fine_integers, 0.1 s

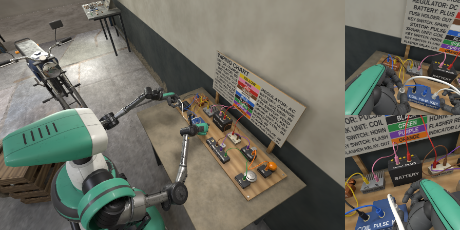R 721 -8 68, 40 60 -70, 80 -59 -5, 9, tips 19 29 106, 18 63 108, 7 45 64, -10 42 56, -22 41 51. L 668 150 170, 22 -66 -72, -95 -32 0, 0, tips 19 -35 106, 19 -55 107, 7 -45 63, -10 -43 56, -22 -41 51. Base. Camera 159 -554 984, 38 59 -72, 79 -61 -8
72093,-824,6776,-23150,-11406,-9414,949,1921,2941,10632,1766,6325,10789,667,4457,6370,-985,4245,5640,-2195,4115,5135,66838,14973,17000,20835,-14897,8457,0,1884,-3466,10585,1877,-5477,10740,657,-4455,6279,-984,-4286,5617,-2168,-4147,5118,0,0,0

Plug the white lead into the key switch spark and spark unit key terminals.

70301,-1619,11131,-23192,-11522,-9350,1165,1872,2786,10650,1733,6539,10790,667,4412,6986,-986,4103,6141,-2093,3971,5581,66806,14022,17249,20906,-14890,8464,0,2088,-5116,9822,2338,-3714,9444,657,-4459,6275,-995,-4312,5605,-2130,-4145,5116,3,0,-2
